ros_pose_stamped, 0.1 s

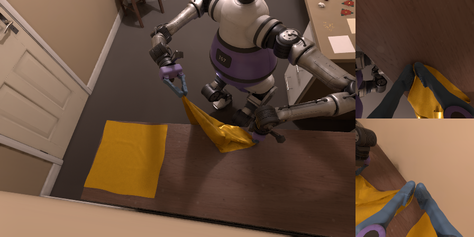R 560 188 1104, 21 96 -17, 92 -13 37, 1. L 377 441 822, 0 0 -100, 88 48 0, 1. Camera 754 577 1688, -17 -47 -87, -79 60 -17
right_pose: {position: {x: 0.5597, y: 0.1876, z: 1.1036}, orientation: {x: -0.493, y: -0.586, z: -0.569, w: 0.301}}
right_gripper: {position: 0.0011}
left_pose: {position: {x: 0.3774, y: 0.4412, z: 0.8223}, orientation: {x: -0.510, y: -0.860, z: -0.001, w: 0.003}}
left_gripper: {position: 0.0014}

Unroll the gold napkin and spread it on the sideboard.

right_pose: {position: {x: 0.5596, y: 0.1876, z: 1.1037}, orientation: {x: -0.493, y: -0.586, z: -0.569, w: 0.301}}
right_gripper: {position: 0.0000}
left_pose: {position: {x: 0.3773, y: 0.4413, z: 0.8222}, orientation: {x: -0.510, y: -0.860, z: -0.001, w: 0.003}}
left_gripper: {position: 0.0000}
